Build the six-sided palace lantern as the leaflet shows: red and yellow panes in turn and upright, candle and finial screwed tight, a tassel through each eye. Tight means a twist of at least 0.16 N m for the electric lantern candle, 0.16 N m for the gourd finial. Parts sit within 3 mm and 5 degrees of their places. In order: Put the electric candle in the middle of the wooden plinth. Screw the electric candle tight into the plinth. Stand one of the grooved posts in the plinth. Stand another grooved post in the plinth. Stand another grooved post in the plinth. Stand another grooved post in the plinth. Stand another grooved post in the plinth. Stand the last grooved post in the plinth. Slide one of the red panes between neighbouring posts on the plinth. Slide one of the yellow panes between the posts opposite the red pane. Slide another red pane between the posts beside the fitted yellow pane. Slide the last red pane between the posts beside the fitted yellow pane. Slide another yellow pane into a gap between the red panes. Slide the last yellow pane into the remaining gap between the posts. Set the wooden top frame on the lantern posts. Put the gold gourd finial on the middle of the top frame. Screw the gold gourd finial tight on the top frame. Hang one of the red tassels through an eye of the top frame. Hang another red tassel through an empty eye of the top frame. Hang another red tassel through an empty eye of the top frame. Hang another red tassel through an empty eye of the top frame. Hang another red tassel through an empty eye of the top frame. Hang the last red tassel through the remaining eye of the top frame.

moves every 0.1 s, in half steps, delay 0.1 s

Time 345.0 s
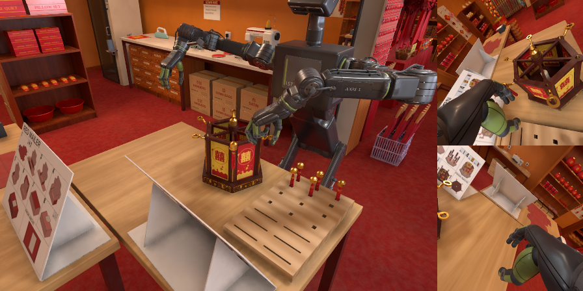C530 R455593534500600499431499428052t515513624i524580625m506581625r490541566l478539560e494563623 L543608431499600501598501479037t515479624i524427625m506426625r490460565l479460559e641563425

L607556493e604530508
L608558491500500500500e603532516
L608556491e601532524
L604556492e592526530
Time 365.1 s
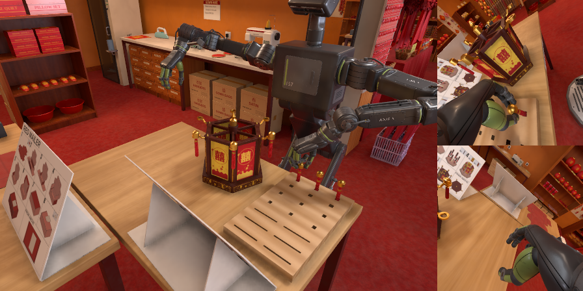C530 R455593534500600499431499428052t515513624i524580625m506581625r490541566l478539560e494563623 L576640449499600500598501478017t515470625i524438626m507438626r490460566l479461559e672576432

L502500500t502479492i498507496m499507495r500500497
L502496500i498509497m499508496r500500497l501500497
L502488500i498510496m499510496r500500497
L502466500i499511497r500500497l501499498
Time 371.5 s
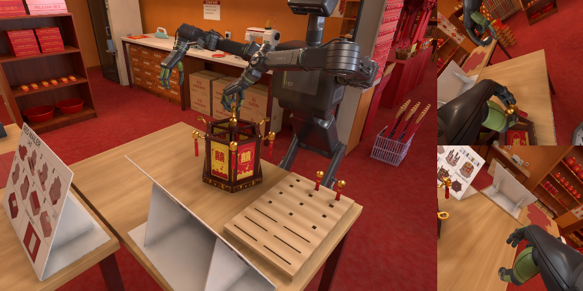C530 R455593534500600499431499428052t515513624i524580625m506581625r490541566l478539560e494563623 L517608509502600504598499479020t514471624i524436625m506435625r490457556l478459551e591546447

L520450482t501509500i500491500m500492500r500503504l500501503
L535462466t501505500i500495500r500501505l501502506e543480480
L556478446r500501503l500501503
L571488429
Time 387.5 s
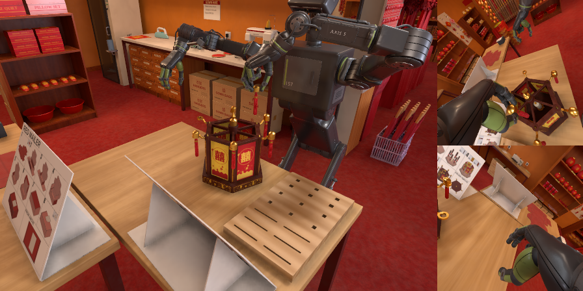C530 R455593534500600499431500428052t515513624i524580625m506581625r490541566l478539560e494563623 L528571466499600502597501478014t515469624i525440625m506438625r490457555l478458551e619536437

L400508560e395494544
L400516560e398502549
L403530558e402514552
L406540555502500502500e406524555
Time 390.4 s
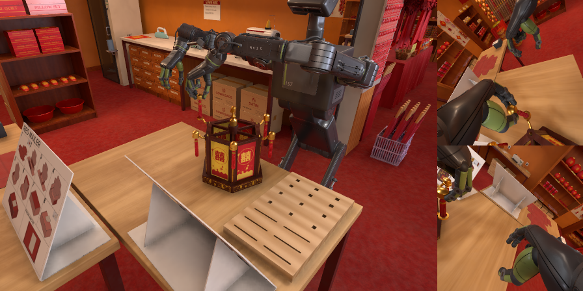C530 R455593534500600499431499428052t515513624i524580625m506581625r490541566l478539560e494563623 L484589492500600502598501479015t515469624i524440625m506438625r490457556l478458551e578549459

hold
hold
L502522500500500498500
L502550500503500496500
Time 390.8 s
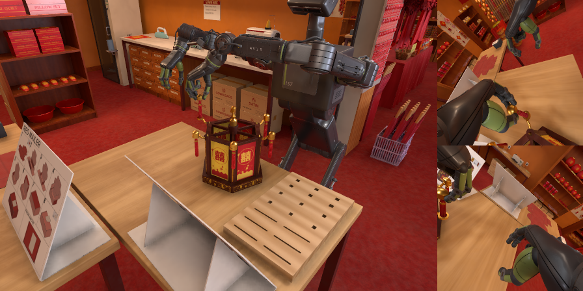C530 R455593534500600499431499428052t515513624i524580625m506581625r490541566l478539560e494563623 L484590492500600502598501479015t515469624i524440625m506438625r490457555l478458551e578549459

L502566500503500496500
L502566498e491548492
L502556498502500498500e491546494
L504544499
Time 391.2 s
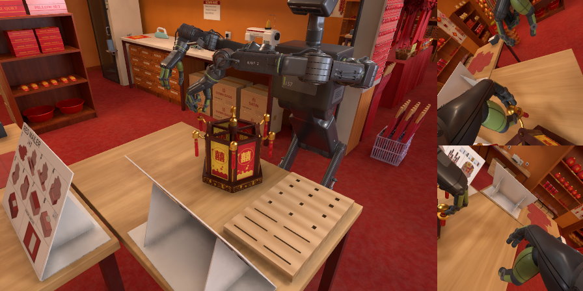C530 R455593534500600499431500428052t515513624i524580625m506581625r490541566l478539560e494563623 L484606492503600504598498479015t515469624i524440625m506438625r490457556l478458551e577559457

L502522498
L504508501
hold
hold
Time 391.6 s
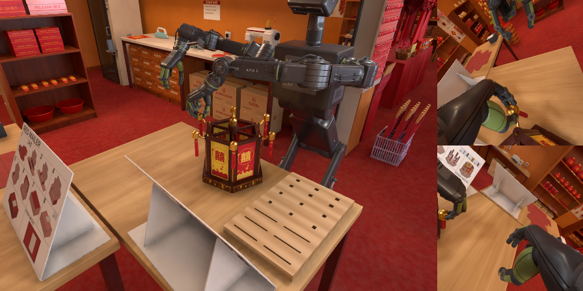C530 R455593534500600499431499428052t515513624i524580625m506581625r490541566l478539560e494563623 L484609492503600504598498479015t515469624i524440625m506438625r490457556l478458551e576561456

L502500500500500498500t500490497i499504499m500505498
Lt500497499i500501499m500502499
Lt500501500i500499500m500499500
L504494499t500503500i500496500m500496500
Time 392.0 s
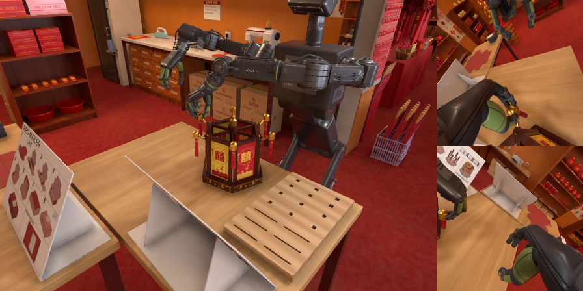C530 R455593534500600499431499428052t515513624i524580625m506581625r490541566l478539560e494563623 L483609492504600504598497479017t515471624i524440625m506438624r490457556l478458551e576561457

L507470497t500504500i500495500m500495500
L510446492t500510500i500486500m500489500r500502504l500501504
L523438478t500507500i500490500m500492500l500501503
L540446461498500502500t500504500m500495501r500502507l501502506
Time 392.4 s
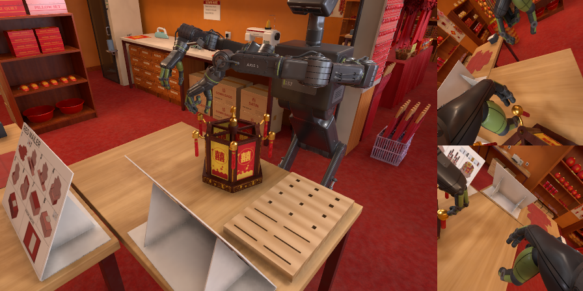C530 R455593534500600499431500428052t515513624i524580625m506581625r490541566l478539560e494563623 L485602491504600504598497479033t515477624i524430625m506430625r490458558l478459553e577558457

L561454441r500500504l500500503e557474450
L576460423r500500502l500500503e571480439
L581470418500500500500r500500502l500500502e575490439
L576480427e571498449
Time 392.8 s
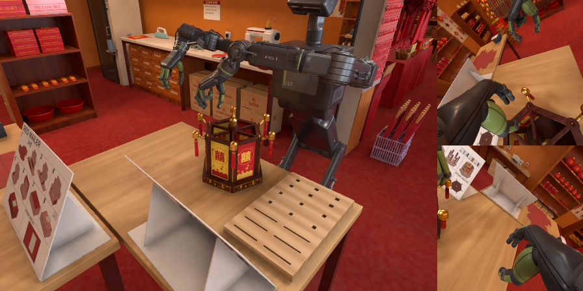C530 R455593534500600499431499428052t515513624i524580625m506581625r490541566l478539560e494563623 L500592475502600503598498479037t515480624i524427625m506427626r490459563l478460557e593553443

L558490444r500500502e554504464
L543494460r500500502l501500501e540504475
L542498462498502500500
L551500451r500501501
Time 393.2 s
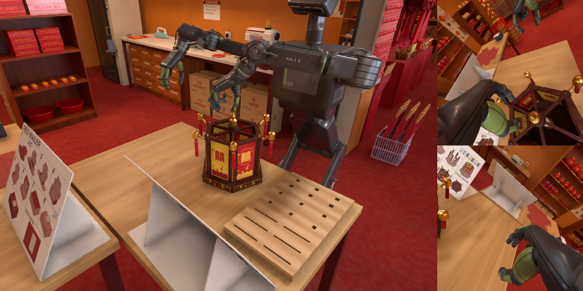C530 R455593534500600499431499428052t515513624i524580625m506581625r490541566l478539560e494563623 L510591464502600502598498478037t515479624i524427625m506427626r490459565l479460559e604554436

L569504432l500501501
L584508417500500502500e584516466
L589510410
L589510410
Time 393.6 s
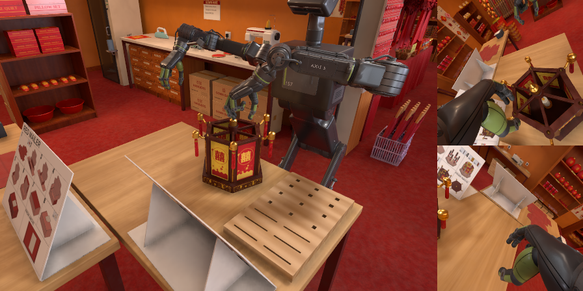C530 R455593534500600499431500428052t515513624i524580625m506581625r490541566l478539560e494563623 L526593448501600502598500478037t515479624i524427625m506427626r490460566l479461560e622557428

L589512414
L589512412498502500500e582520490
L587512413
L584512417
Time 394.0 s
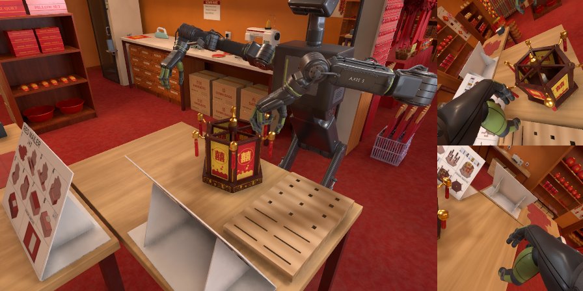C530 R455593534500600499431500428052t515513624i524580625m506581625r490541566l478539560e494563623 L545596429500600501597500477037t515479624i524427625m506427626r490460566l479461560e640563425

L573510429498500500500
L553506447
L531504469
L510500492500500500500
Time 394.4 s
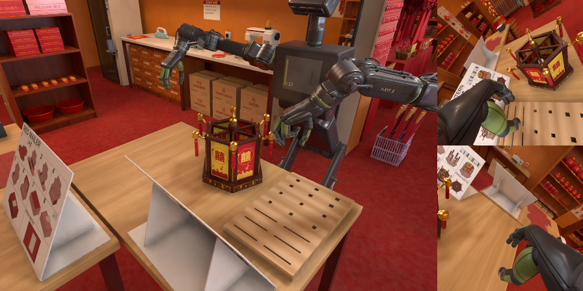C530 R455593534500600499431499428052t515513624i524580625m506581625r490541566l478539560e494563623 L556598417500600500597500477037t515479624i524427625m506427626r490460566l479461560e648566426

L502498500
hold
hold
hold
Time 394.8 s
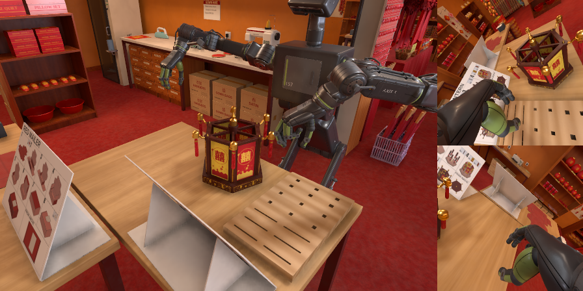C530 R455593534500600499431500428052t515513624i524580625m506581625r490541566l478539560e494563623 L556598417500600500597500477037t515479624i524427625m506427626r490460566l479461560e649566426

hold
hold
hold
hold
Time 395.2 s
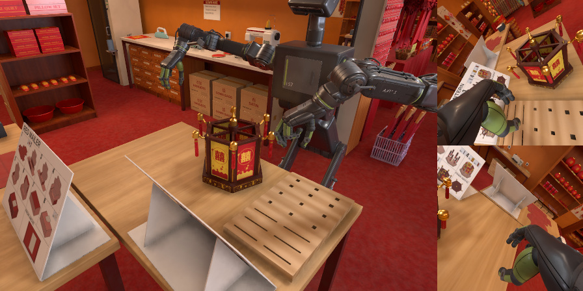C530 R455593534500600499431499428052t515513624i524580625m506581625r490541566l478539560e494563623 L556598417500600500597500477037t515479624i524427625m506427626r490460566l479461560e649566426

hold
hold
hold
hold
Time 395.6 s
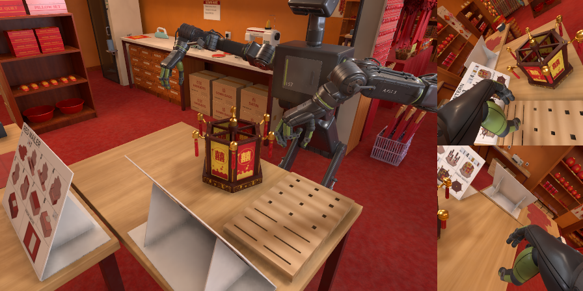C530 R455593534500600499431499428052t515513624i524580625m506581625r490541566l478539560e494563623 L556598417500600500597500477037t515479624i524427625m506427626r490460566l479461560e649566426

done
